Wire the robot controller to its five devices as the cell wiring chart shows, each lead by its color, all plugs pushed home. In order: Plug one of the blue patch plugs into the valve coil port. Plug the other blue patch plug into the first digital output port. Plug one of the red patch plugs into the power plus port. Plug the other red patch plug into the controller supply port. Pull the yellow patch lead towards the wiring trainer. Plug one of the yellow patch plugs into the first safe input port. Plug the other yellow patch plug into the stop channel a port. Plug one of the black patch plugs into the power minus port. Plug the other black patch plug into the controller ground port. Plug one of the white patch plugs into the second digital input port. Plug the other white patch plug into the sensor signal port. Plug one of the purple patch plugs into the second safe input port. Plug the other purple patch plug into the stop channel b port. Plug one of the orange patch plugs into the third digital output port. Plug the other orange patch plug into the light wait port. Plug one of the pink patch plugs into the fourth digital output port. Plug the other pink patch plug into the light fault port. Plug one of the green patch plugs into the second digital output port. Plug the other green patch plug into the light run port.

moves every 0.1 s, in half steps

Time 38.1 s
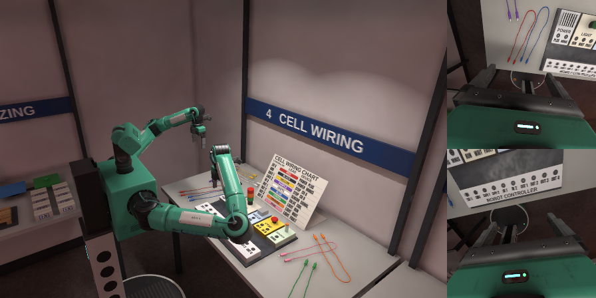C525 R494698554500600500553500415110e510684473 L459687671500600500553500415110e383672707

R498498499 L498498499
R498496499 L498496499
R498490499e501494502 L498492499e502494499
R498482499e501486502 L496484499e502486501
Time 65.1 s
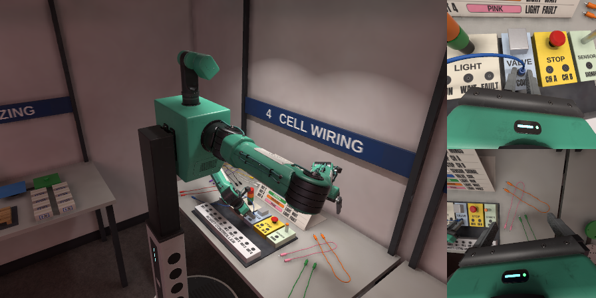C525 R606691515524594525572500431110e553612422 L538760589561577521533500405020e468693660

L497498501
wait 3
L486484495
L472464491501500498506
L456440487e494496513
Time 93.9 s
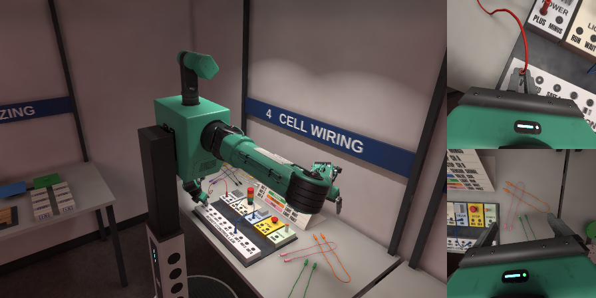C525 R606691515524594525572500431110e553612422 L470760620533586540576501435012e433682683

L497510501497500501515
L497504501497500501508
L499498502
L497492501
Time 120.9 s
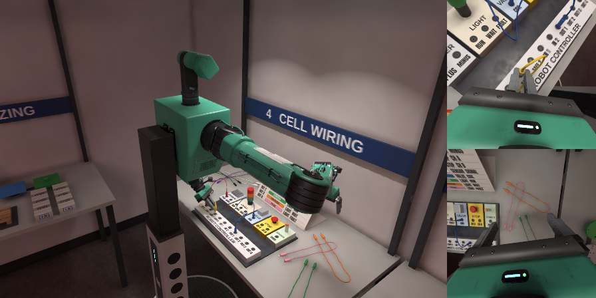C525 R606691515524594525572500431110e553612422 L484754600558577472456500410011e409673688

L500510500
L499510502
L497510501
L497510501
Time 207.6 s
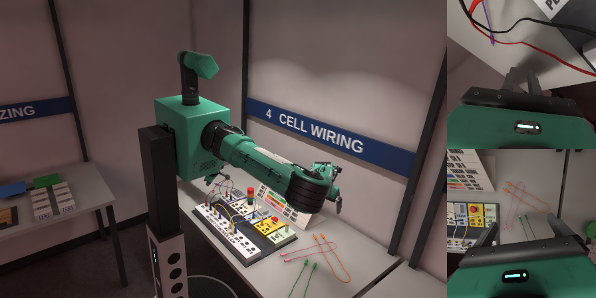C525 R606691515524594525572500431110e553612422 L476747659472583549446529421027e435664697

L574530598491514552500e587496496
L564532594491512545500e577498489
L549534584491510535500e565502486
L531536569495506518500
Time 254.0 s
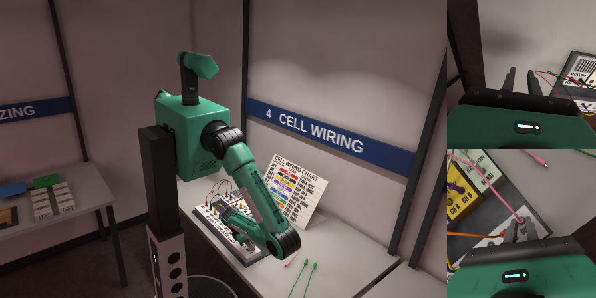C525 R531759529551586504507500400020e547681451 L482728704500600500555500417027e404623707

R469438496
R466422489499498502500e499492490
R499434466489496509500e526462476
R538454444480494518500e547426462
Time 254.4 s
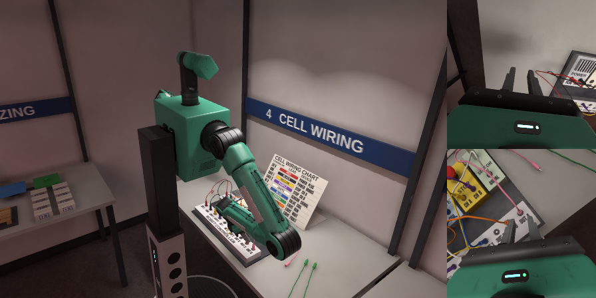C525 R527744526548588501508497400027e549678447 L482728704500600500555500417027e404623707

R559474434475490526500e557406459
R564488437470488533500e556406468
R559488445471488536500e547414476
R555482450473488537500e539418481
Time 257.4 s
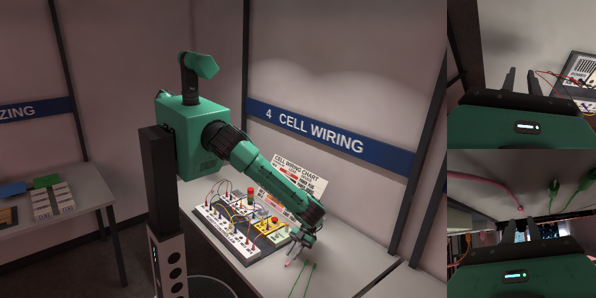C525 R574764515441557444569501428027e576673481 L482728704500600500555500417027e403623707

R483530479500496500500
R491526489
R496518495
R498510499500500500473
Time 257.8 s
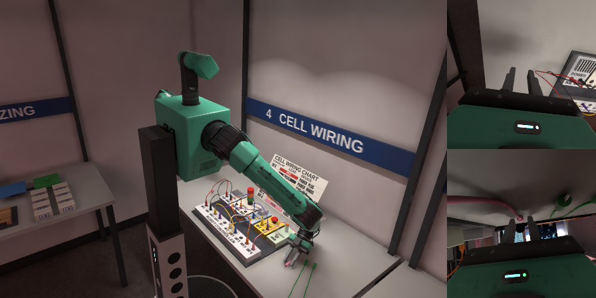C525 R571770512441557443570501429027e574676482 L482728704500600500555500417027e403623707

hold
hold
hold
hold
hold
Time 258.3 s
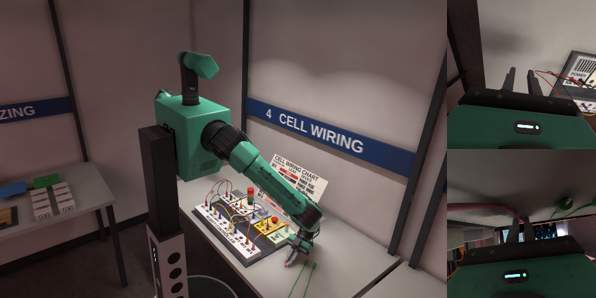C525 R571771513441557442570501429012e574676482 L482728704500600500555500417027e403623707

R498480503
R497458512
R493438532
R487422552501500498500e521476502
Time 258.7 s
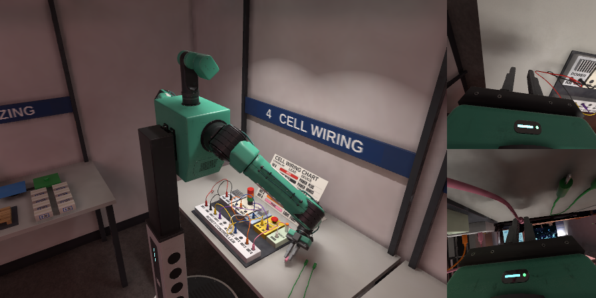C525 R571763516442557443570500429012e576673480 L482728704500600500555500417027e403623707

R486412575505500496500e528468512
R483410590509502494500e536462525
R477416598513502492500e532468531
R475422601515500488500e531466540
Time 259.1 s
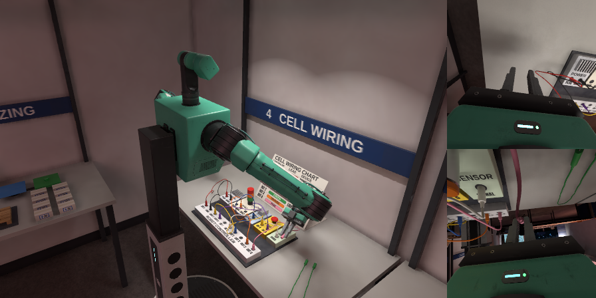C525 R567744535445564447570501429012e583665483 L482728704500600500555500417027e403623707

R474428603517500485500e529470546
R475430609521500483500e522480549
R475434609522500481500e515488549
R474436610525500481500e512490557
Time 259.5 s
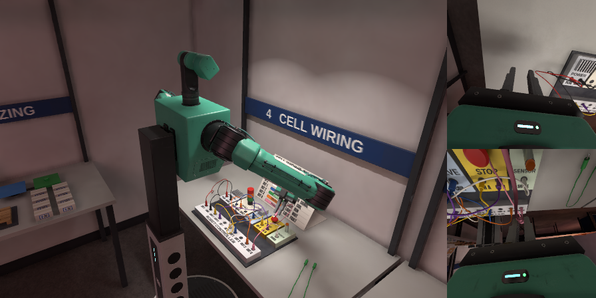C525 R562729559455578456571502429012e588660493 L482728704500600500555500417027e403623707

R468442611527500477500
R462448610532500474500
R456454612538500468500
R449462611542498463500
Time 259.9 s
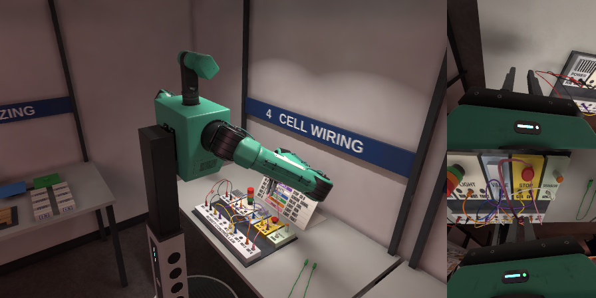C525 R555718584472593476572504430012e589659506 L482728705500600500555500417027e403623707

R442478603545498458500
R441498588549498456500
R443514567549498456500e474540535
R447526546545498458500
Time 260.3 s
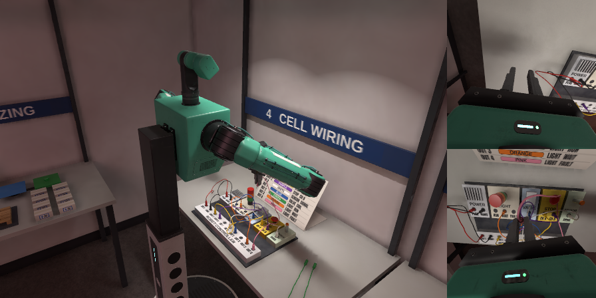C525 R544716603501600506574503432012e586664518 L482728705500600500555500417027e403623707

R452538521540498462500
R453548505538498465500
R455560491534498467500
R458572484529498471500e458554486
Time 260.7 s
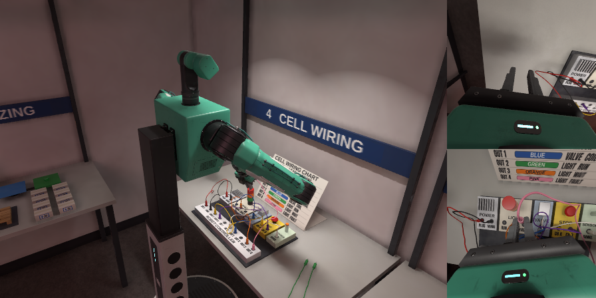C525 R532726607530588537575502434012e578676518 L482728704500600500555500417027e403623707

R468584479518500481500e464544485
R478590478507500493500e470536484
R488584485e476526486
R497568491e482518490
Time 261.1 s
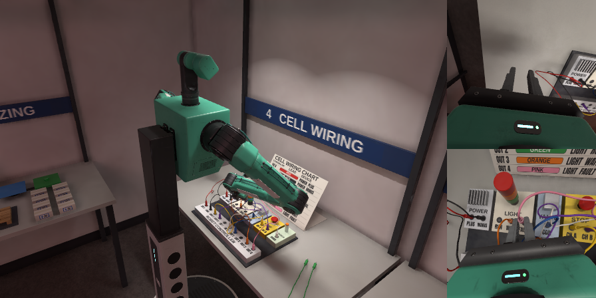C525 R527745604538582544575500434012e571684515 L482728704500600500555500417027e403623707

R499550494e488512497
R501536496
R501520496
R501506496
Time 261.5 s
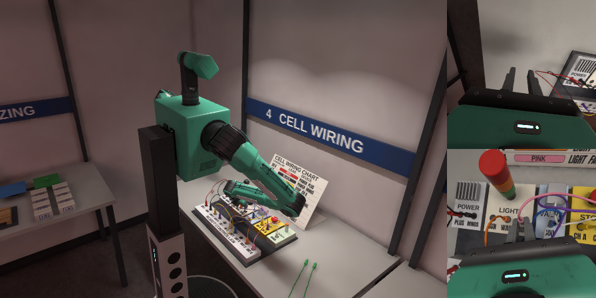C525 R527754604537582544575501434012e569686514 L482728705500600500555500417027e404623707

R502500497
hold
R501498498501500498500
hold
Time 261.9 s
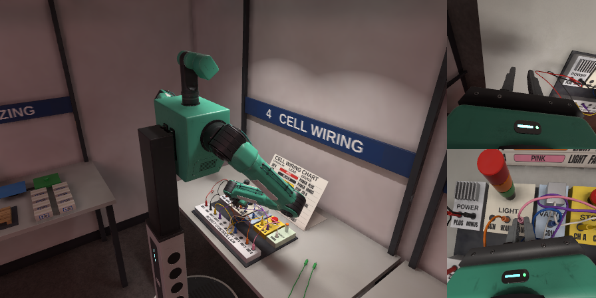C525 R528754604537582544575501434012e569686514 L482728705500600500555500417027e404623707

hold
R499504497
R501508498
R501510498
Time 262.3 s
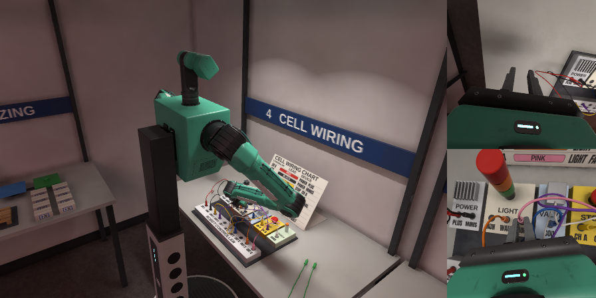C525 R528755604538582544575500434012e568686514 L482728705500600500555500417027e404623707

R499510497
R499510497
R499508497
R498504496
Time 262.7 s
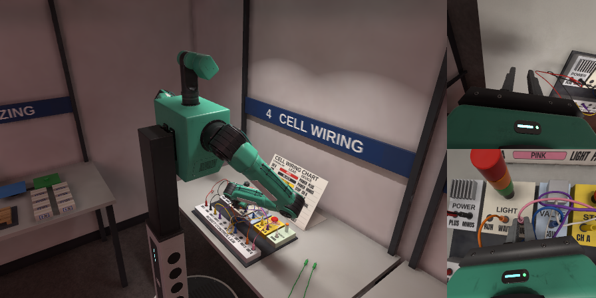C525 R528757604538582544575500434012e568687514 L482728704500600500555500417027e404623707

hold
hold
R499506497
R499512497
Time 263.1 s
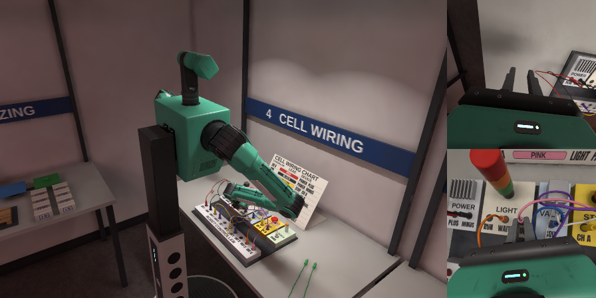C525 R528757604538581544575500434012e567687514 L482728705500600500555500417027e404623707

R499514497
R499514497e500500507
R499518497
R499520497
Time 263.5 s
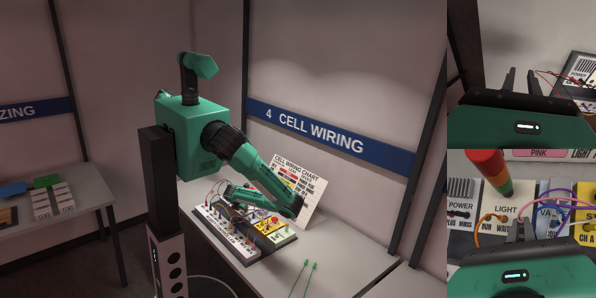C525 R528760604538581544575500434012e567688514 L482728704500600500555500417027e404623707

hold
R501514496498500503515
R501508496498500503508
R501504496
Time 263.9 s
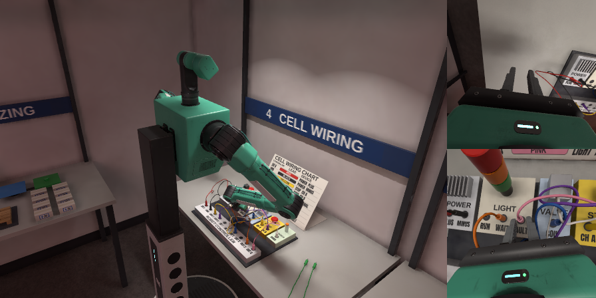C525 R528761603538582544575500434026e567688514 L482728704500600500555500417027e404623707

hold
R499494497
hold
hold
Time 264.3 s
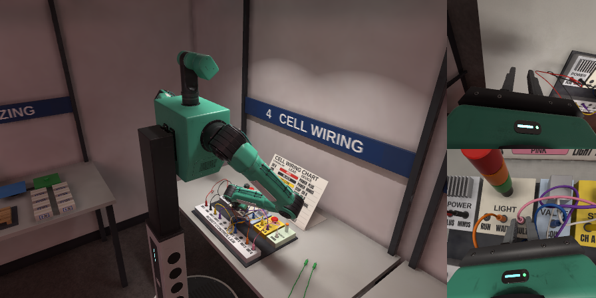C525 R528760604537582544575501434020e567688514 L482728704500600500555500417027e403623707

hold
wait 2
R494482491
R486460481500500500507
R475436469e511488491
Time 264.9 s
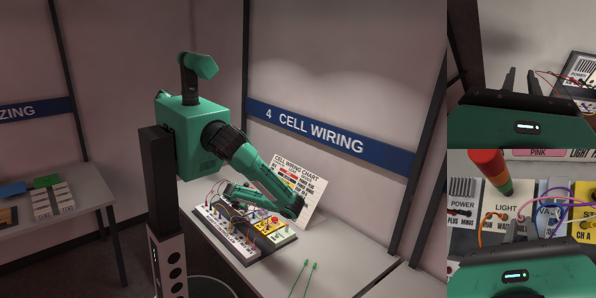C525 R527756602537582544575501434020e568687512 L482728705500600500555500417027e403623707

R473420458499498497500e518484488
R493414439497486491500e535466473
R519420426492470483500e554446459
R538430422486456474500e565426457
